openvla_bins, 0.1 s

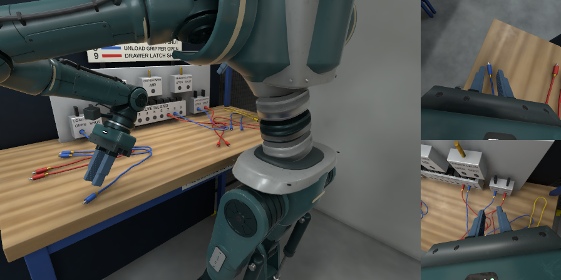R 49 -310 1057, -55 67 50, 37 -34 87, 26. L -267 88 545, -36 92 -15, -79 -22 57, 26. Base. Camera 345, 3 -93 -38

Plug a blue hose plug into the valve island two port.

128 128 128 128 128 128 60 128 131 129 129 128 127 70 128 128 128
